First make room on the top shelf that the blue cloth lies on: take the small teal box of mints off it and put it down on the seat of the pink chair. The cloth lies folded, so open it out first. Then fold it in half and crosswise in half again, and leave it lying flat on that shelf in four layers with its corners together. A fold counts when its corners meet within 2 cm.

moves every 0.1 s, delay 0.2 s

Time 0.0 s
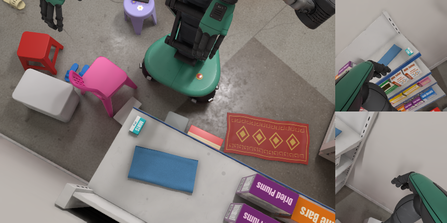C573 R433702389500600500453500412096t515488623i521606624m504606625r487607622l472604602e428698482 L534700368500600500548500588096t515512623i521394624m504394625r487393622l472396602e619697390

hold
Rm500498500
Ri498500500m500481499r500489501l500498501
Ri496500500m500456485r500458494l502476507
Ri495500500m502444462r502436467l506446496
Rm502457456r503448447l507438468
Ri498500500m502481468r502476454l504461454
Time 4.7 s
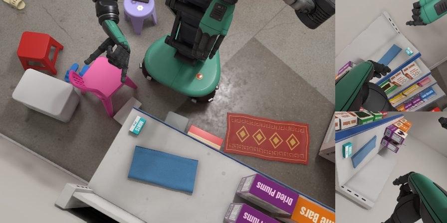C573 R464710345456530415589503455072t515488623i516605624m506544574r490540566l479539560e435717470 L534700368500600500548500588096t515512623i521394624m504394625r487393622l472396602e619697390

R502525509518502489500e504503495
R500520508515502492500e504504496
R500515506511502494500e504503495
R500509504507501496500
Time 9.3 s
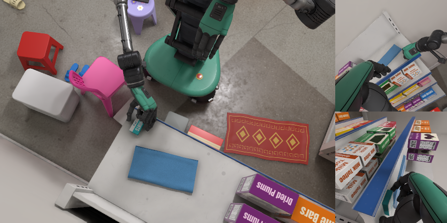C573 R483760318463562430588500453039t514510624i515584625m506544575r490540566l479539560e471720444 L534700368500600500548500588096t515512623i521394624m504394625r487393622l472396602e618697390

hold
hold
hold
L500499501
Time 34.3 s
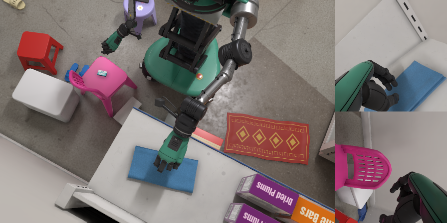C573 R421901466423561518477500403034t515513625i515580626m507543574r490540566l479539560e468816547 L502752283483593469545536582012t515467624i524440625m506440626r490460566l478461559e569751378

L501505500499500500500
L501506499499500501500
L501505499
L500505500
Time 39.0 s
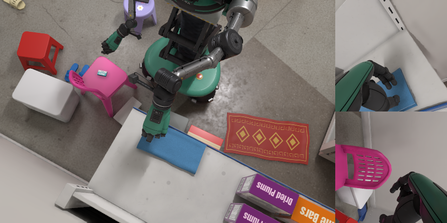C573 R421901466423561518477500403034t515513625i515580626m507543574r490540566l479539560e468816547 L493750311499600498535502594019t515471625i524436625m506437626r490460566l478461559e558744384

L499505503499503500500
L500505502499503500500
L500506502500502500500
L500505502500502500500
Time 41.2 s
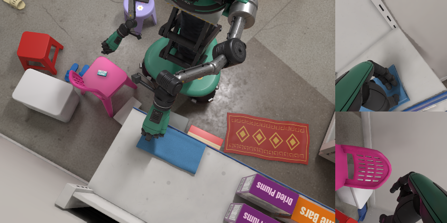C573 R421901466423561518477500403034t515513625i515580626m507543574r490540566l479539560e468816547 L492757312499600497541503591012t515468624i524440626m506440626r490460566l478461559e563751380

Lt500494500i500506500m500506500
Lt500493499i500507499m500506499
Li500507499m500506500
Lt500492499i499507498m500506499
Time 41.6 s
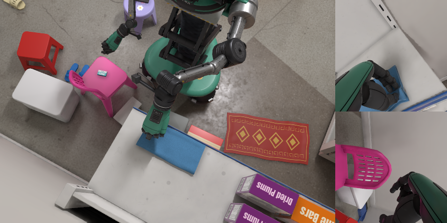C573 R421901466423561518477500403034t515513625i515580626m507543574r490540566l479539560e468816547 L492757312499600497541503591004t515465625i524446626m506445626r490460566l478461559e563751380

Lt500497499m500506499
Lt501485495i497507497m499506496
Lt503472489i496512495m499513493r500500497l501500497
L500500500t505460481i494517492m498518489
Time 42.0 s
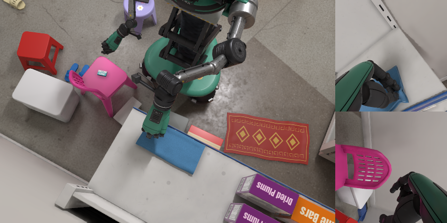C573 R421901466423561518477500403034t515513625i515580626m507543574r490540566l479539560e468816547 L492757312499600497541503591000t515465626i524450625m507449627r490460566l478461559e563751380

Lt505461480r500500497
L500501500r500500497l501500497
Li494517492r500500497
Lm498518489
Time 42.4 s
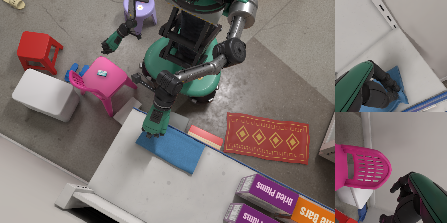C573 R421901466423561518477500403034t515513625i515580626m507543574r490540566l479539560e468816547 L492757313499600497541503591000t514462625i524452625m506449626r490460563l479461557e563751380

Lr500500497l500500498
Ll500500498
L500498499t506462481
L499492496r499499498l500499498
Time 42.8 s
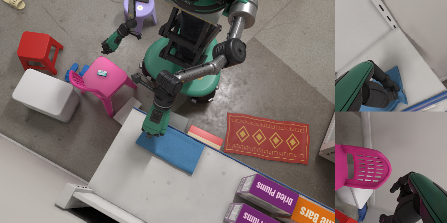C573 R421901466423561518477500403034t515513625i515580626m507543574r490540566l479539560e468816547 L492757313499600497541503591000t514462625i523452625m506450626r491460559l479461553e563751380

L497488494500501500500i495517491
L496486494t506462480
L497487495r500498499l500499499
L499492497500500500500
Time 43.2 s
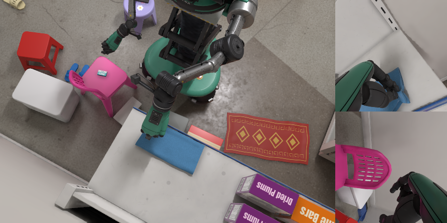C573 R421901466423561518477500403034t515513625i515580626m507543574r490540566l479539560e468816547 L492753310499600498542502591000t514462625i523452625m506450626r490460557l479460552e559746383

hold
Lr500498499l500499500
hold
hold
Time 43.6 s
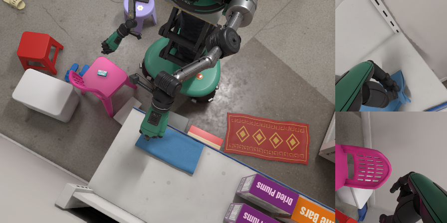C573 R421901466423561518477500403034t515513625i515580626m507543574r490540566l479539560e468816547 L491751310499600498542502591000t514462625i523452625m506450626r490458556l478459551e556743385

hold
L501505503
L503510506
L504512507
L504510507
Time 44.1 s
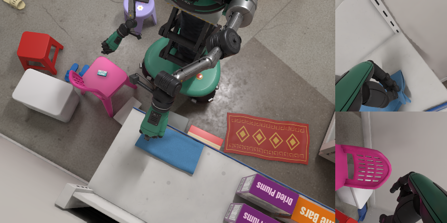C573 R421901466423561518477500403034t515513625i515580626m507543574r490540566l479539560e468816547 L491753311499600498542502591000t514462625i523452625m506450626r490457556l478458551e559746382

L502507505
hold
hold
hold
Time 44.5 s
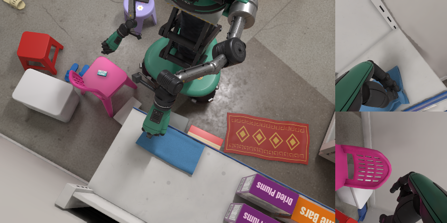C573 R421901466423561518477500403034t515513625i515580626m507543574r490540566l479539560e468816547 L493756313499600498542503591000t514462625i523452625m506450626r490457556l478458551e563751380

Lt505466483i495515493m498516490r500501501
Lt503481492i498504498m499505495r500502504l500501501
Lt501500498i500491500m500493498r500502507l500501504
Lt501507499i500486500m500489499l501502505
Lt501509500i500484501m500489500r500501504
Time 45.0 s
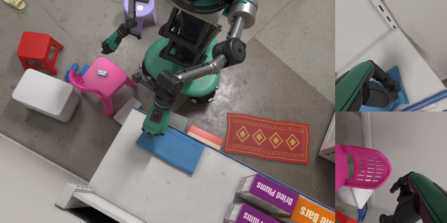C573 R421901466423561518477500403034t515513625i515580626m507543574r490540566l479539560e468816547 L493756313499600498542502591000t514462625i524452625m507449626r490458557l478458551e563751380

Lt500509501i500490500r500500502l500501502
Lt500503500i500497500m500498500r500500502l500500502
Li500502499m500501500r500500502
Lt500499500i500502500
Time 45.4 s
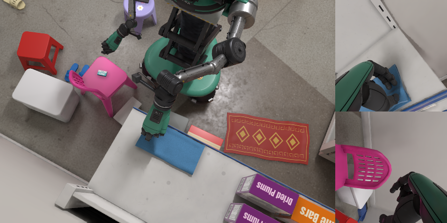C573 R421901466423561518477500403034t515513625i515580626m507543574r490540566l479539560e468816547 L493756313499600498542502591018t515469624i524436626m506437625r490459563l479460556e563751380

Lt500496500i500501500r500501501l501501502
Lt501490498i499503499m500503499r500500499l501500500
Lt501485495i499505498m500505497r500500497l500500498
L500497501t501489497m500505498l501500497
L500492501t500497500i500501500m500501500r500500497l501500498
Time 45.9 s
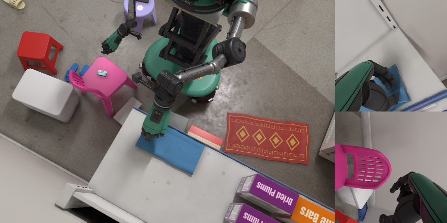C573 R421901466423561518477500403034t515513625i515580626m507543574r490540566l479539560e468816547 L493756313499600498542502591013t515466624i524438625m506438625r490460565l479461558e563751380

L500488501t499512504i501496502m500496503r500500502l500501503
L500488501i501496502l500501503
L500491501t499510502m500497501l500500502
L500495500r500500502l500500501
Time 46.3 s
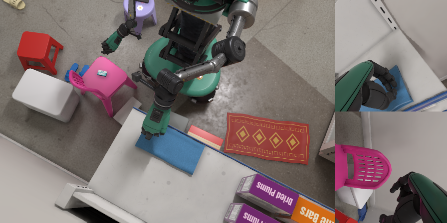C573 R421901466423561518477500403034t515513625i515580626m507543574r490540566l479539560e468816547 L493753313499600498542502591007t516462623i523439625m506440625r490460563l479461557e561748381

hold
Ll500500501
hold
L500501501
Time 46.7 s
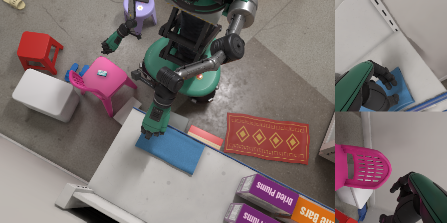C573 R421901466423561518477500403034t515513625i515580626m507543574r490540566l479539560e468816547 L493751313499600498542502591015t515468624i524438625m506438625r490460566l479461559e561747382

L500504501
L501505501501501500500
L501506501
L501506501500501500500
L500505501
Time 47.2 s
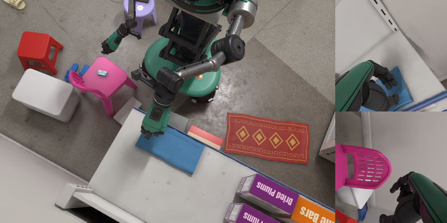C573 R421901466423561518477500403034t515513625i515580626m507543574r490540566l479539560e468816547 L493753313499600499543502590015t515468624i524438625m506438625r490460566l479461559e562748381

L500505501500501500500
L500506501500501500500
L501506501
L501505500
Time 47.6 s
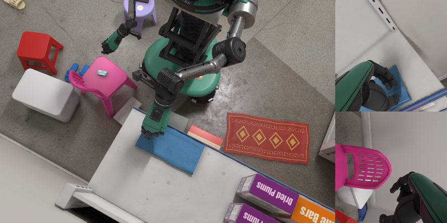C573 R421901466423561518477500403034t515513625i515580626m507543574r490540566l479539560e468816547 L493755314499600498544502590015t515468624i524438625m506438625r490460566l479461559e563750380

L500505500
L500505500
L500499500
Lt500501500
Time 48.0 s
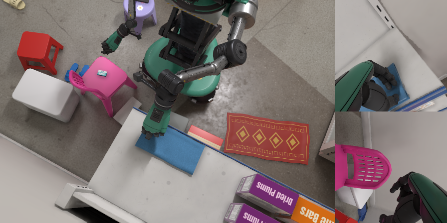C573 R421901466423561518477500403034t515513625i515580626m507543574r490540566l479539560e468816547 L493757314499600498544502590015t515468624i524438625m506438625r490460566l479461559e564752379

hold
L500501500
hold
hold
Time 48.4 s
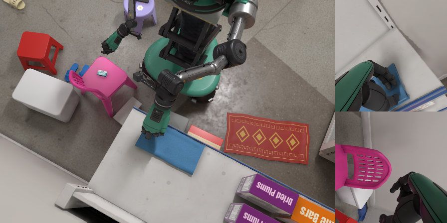C573 R421901466423561518477500403034t515513625i515580626m507543574r490540566l479539560e468816547 L493757314499600498544502590016t515469624i524438625m506438625r490460566l479461559e564752379

Lt500499500i500502500m500501500
Lt500496500i500505500m500504500
Li500505500
Lt500496500i500506500m500504500
L500501500t500496500i500506500m500505500
Lt500496500i500506500
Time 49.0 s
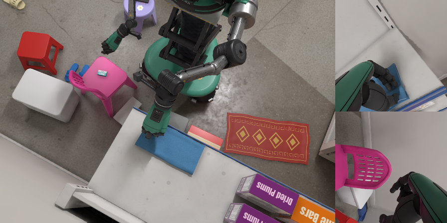C573 R421901466423561518477500403034t515513625i515580626m507543574r490540566l479539560e468816547 L493757314499600498544502590010t515466624i524441626m506441625r490460566l479461559e564752379

Lt500495500i500507499m500505500
Lt500495500i500507499m500505500
Lt500494500i499506499m500505500
Lt500492499m500506499
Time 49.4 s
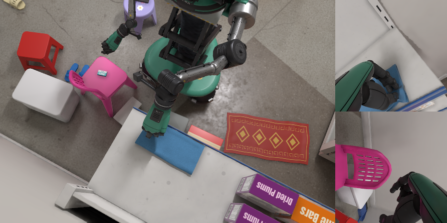C573 R421901466423561518477500403034t515513625i515580626m507543574r490540566l479539560e468816547 L493757314499600498544502590003t515464625i524447626m506445626r490460566l479461559e564752379

Lt500496499m500507499
L500501500t501484495i498506498m499507496
Lt503471488i496512495m498513492r500500497l500499498
Lt505459480i494517492m498518489l501500497
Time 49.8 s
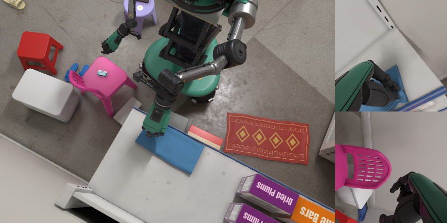C573 R421901466423561518477500403034t515513625i515580626m507543574r490540566l479539560e468816547 L493757314499600498544502590000t515464626i524452625m507448627r490460566l479461559e564752379

L500500500t506461480m499518489
Lt506464481r500500497l501499498
L500500500l501500498
Lr500500497l500500498
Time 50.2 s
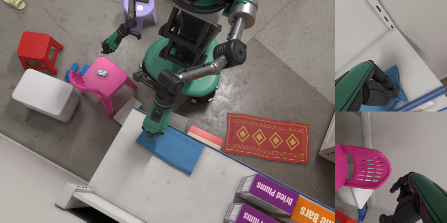C573 R421901466423561518477500403034t515513625i515580626m507543574r490540566l479539560e468816547 L493757314499600498544502590000t514458625i522457623m505449626r491460563l479461557e564752379

Lr499500497l500500498
L500499500l500500498
L499495498r500499497l500499498
L497490495l500499498
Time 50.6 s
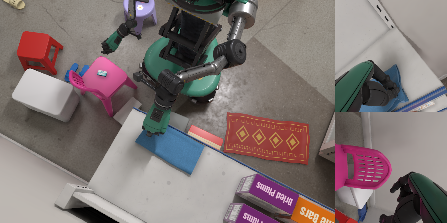C573 R421901466423561518477500403034t515513625i515580626m507543574r490540566l479539560e468816547 L493757314499600498544502590000t515458625i523456624m506448626r490460559l479460554e564752379

L497486494499500500500r500499498
L497485495r499499499l500499499
L499490496l500499499
Lr500499499
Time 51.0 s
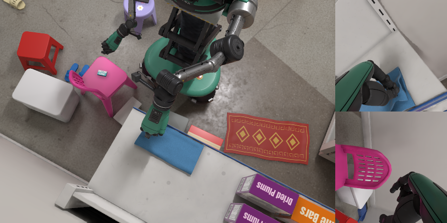C573 R421901466423561518477500403034t515513625i515580626m507543574r490540566l479539560e468816547 L492753312499600498544502590000t515458625i523456624m506448626r490459557l479459552e561748381

Lr500498499
L500500500
hold
L499499500499501501500
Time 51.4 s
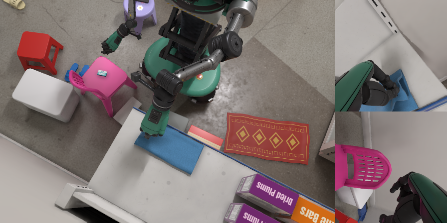C573 R421901466423561518477500403034t515513625i515580626m507543574r490540566l479539560e468816547 L492751311499600498544503590000t515458625i523456624m506448626r490457556l478458551e559745383

L498496497497501502500
L496492493494500503500
L493487489490501505500
L491484486486501507500
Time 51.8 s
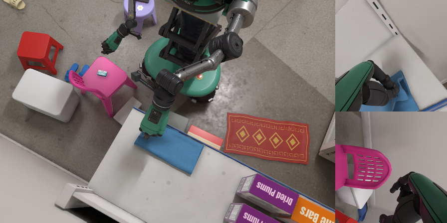C573 R421901466423561518477500403034t515513625i515580626m507543574r490540566l479539560e468816547 L491750310497600495545506589000t515458625i523456624m506448626r490457556l478458551e559746383

L490484484484501508500
L489486483483501509500
L488491482483501509500
L488496480484501509500
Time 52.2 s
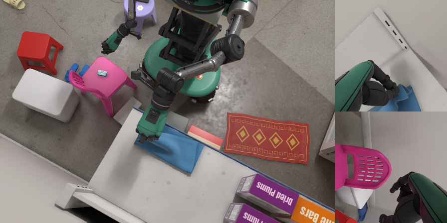C573 R421901466423561518477500403034t515513625i515580626m507543574r490540566l479539560e468816547 L486744303487596475544528585000t515458625i523456624m506448626r490457556l478458551e561747382

L488504478485502508500
L488511477486501508500
L488517476487501507500
L488520477487501507500
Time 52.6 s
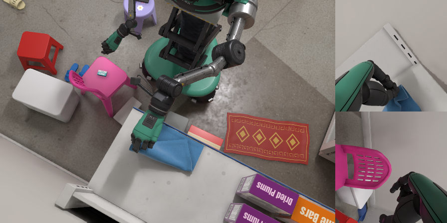C573 R421901466423561518477500403034t515513625i515580626m507543574r490540566l479539560e468816547 L480743292474584453540554574000t515458625i523456624m506449626r490457556l478458551e563755379

L490518481489500506500
L492515485491500505500
L495508491
L498504497498500501500
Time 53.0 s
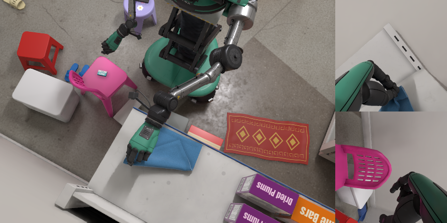C573 R421901466423561518477500403034t515513625i515580626m507543574r490540566l479539560e468816547 L475750283467573440536568564000t515458625i523456624m506449626r490457556l478458551e561761379

hold
hold
hold
hold
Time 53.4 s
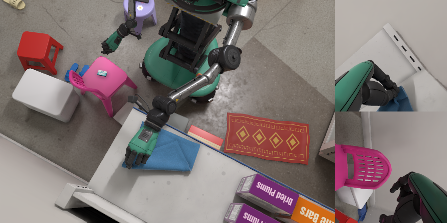C573 R421901466423561518477500403034t515513625i515580626m507543574r490540566l479539560e468816547 L475751283466572439535570563000t515458625i523456624m506449626r490457556l478458551e561762380

Lt504467482i495512494m498516490
Lt503480490i499502498m499508494r500501502l501501502
Lt501500498i500490501m500495499r500502506l501502506
Lt500510500i501483502m500490500
Lt500512500i501487501m500490500r500501504
Lt500512501i500491501r500500502
Lt500505500m500497500r500500502l500500502
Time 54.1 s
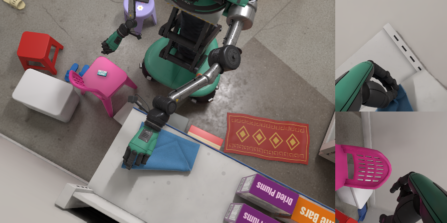C573 R421901466423561518477500403034t515513625i515580626m507543574r490540566l479539560e468816547 L475751283466572439535570563000t515459623i524447625m506444625r490459561l479460556e561762380

Lt500501500i499498500m500501500r500500502
Lt500499500m500501500r500500502l500500502
Lr500500502
L501496500
L501486501498500501500r500501501
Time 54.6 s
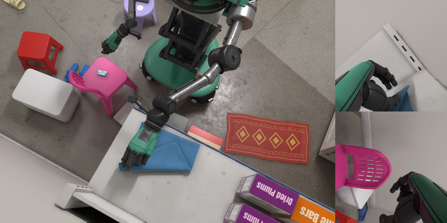C573 R421901466423561518477500403034t515513625i515580626m507543574r490540566l479539560e468816547 L475751283466572439535570563017t515469624i524438625m506438625r490459564l479461559e561762380

L503480502499499501500r500501501
L508481504502499499500
L515485506506499497500
L525488509511499494500e515486496
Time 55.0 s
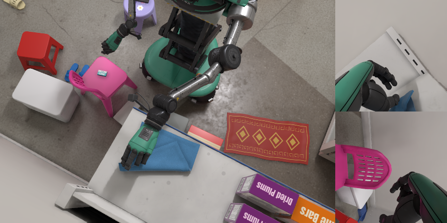C573 R421901466423561518477500403034t515513625i515580626m507543574r490540566l479539560e468816547 L475747283466571438534571562016t515469624i524438625m506438625r490460566l479461559e561760380

L531491511515500492500
L534493512516500492500
L532496513516500491500
L531500513517500490500
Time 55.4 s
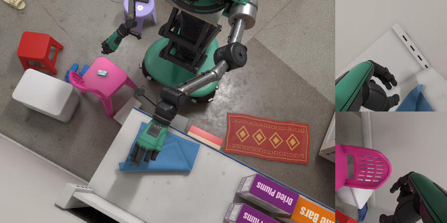C573 R421901466423561518477500403034t515513625i515580626m507543574r490540566l479539560e468816547 L485742287472581449538558572016t515469624i524438625m506438625r490460566l479461559e566755378

L530503512517500490500
L530507511516500490500
L529508510515500490500
L526508508515500490500
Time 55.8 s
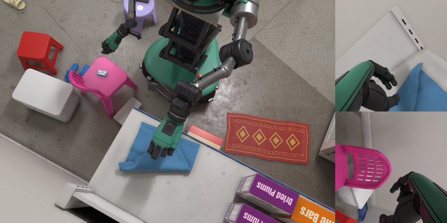C573 R421901466423561518477500403034t515513625i515580626m507543574r490540566l479539560e468816547 L500743293486595472545531584016t515469624i524438625m506438625r490460566l479461559e570748378

L520510506513499492500
L512512503508500495500
L507512500503500497500
L504508499
